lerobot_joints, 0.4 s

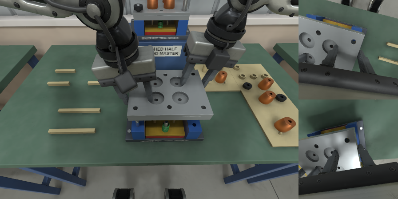R joints 105 45 -96 116 -76 80 69, 386 -122 154, 0 17 -99, 1 -99 -17, 49. L joints 117 28 -106 121 -71 66 -92, 328 29 155, 0 -17 -99, -2 99 -17, 49. Torso joints 382. Base. Head 0 52. Camera 116 0 420, 62 0 -79, 0 -100 0
{"right_j1.pos": 104.5, "right_j2.pos": 45.2, "right_j3.pos": -96.5, "right_j4.pos": 115.7, "right_j5.pos": -75.9, "right_j6.pos": 80.1, "right_j7.pos": 68.8, "right_grip.pos": 45, "left_j1.pos": 116.8, "left_j2.pos": 27.6, "left_j3.pos": -106.1, "left_j4.pos": 120.9, "left_j5.pos": -70.6, "left_j6.pos": 66.2, "left_j7.pos": -91.7, "left_grip.pos": 45, "t1.pos": 381.7, "forward.pos": 0.0, "left.pos": 0.0, "turn_left.pos": 0.0, "pan.pos": 0.1, "tilt.pos": 51.9}

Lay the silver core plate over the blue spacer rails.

{"right_j1.pos": 103.6, "right_j2.pos": 45.6, "right_j3.pos": -96.7, "right_j4.pos": 116.2, "right_j5.pos": -76.6, "right_j6.pos": 79.0, "right_j7.pos": 68.7, "right_grip.pos": 36, "left_j1.pos": 115.9, "left_j2.pos": 28.4, "left_j3.pos": -106.5, "left_j4.pos": 121.8, "left_j5.pos": -72.2, "left_j6.pos": 64.6, "left_j7.pos": -91.6, "left_grip.pos": 36, "t1.pos": 382.3, "forward.pos": 0.0, "left.pos": 0.0, "turn_left.pos": 0.0, "pan.pos": 0.0, "tilt.pos": 51.9}
